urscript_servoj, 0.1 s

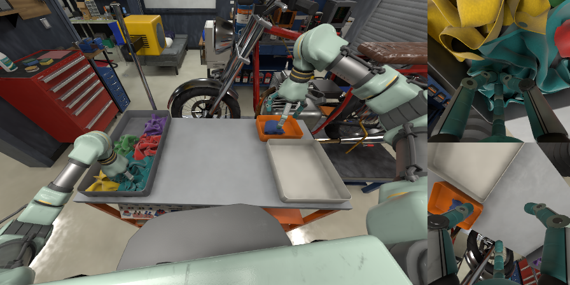R joints 88 52 -72 95 142 -136 5, 507 -322 1174, 0 0 -100, 0 100 0, 99, tips 0 -57 147, 50 29 147, -50 29 146. L joints 29 45 -27 105 107 -138 -98, 441 347 937, -1 0 -100, 100 -3 -1, 8, tips 0 8 148, 10 -6 148, -13 -8 148. Torso joints 505. Base. Head -7 50. Camera 103 -9 1535, 64 -7 -77, -11 -99 0
servoj([1.5433, 0.8998, -1.2536, 1.6644, 2.4755, -2.3739, 0.0869]) # right
rq_move(77) # right
set_thumb([0.000, -0.057, 0.147]) # right
set_index([0.050, 0.029, 0.147]) # right
set_middle([-0.050, 0.029, 0.146]) # right
servoj([0.5061, 0.7821, -0.4686, 1.8262, 1.8618, -2.4134, -1.7161]) # left
rq_move(242) # left
set_thumb([0.000, 0.008, 0.148]) # left
set_index([0.010, -0.006, 0.148]) # left
set_middle([-0.013, -0.008, 0.148]) # left
set_torso([0.505])
set_base([0.000, 0.000, 0.0000])
set_head([-0.1152, 0.8676])

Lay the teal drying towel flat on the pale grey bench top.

set_thumb([0.000, -0.058, 0.146]) # right
servoj([0.5338, 0.8038, -0.4906, 1.8413, 1.9030, -2.4227, -1.6845]) # left
rq_move(225) # left
set_thumb([0.000, -0.016, 0.133]) # left
set_index([-0.017, 0.010, 0.127]) # left
set_middle([0.017, 0.010, 0.127]) # left
